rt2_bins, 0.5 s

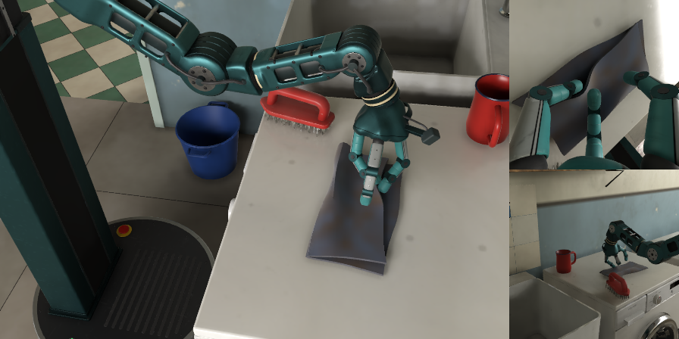R 656 -109 37, -11 -42 -90, -86 -41 30, 51, tips 0 -30 153, 50 29 152, 11 -7 131. Camera 672 -850 807, -20 68 -70, 97 22 -7

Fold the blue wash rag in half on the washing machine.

0 127 128 122 128 128 128 167 128 128 128 128 128 128 128 128 128
